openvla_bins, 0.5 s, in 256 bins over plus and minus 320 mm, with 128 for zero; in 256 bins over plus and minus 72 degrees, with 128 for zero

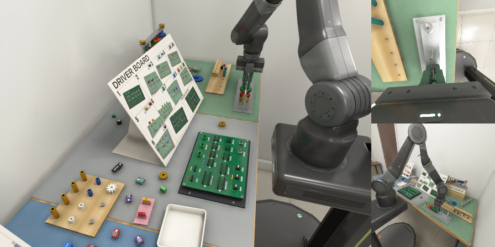R 269 -175 1081, 0 78 62, 97 16 -20, 11. Camera 1372, 1 -79 -62

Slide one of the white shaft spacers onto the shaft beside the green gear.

128 128 128 128 128 128 50
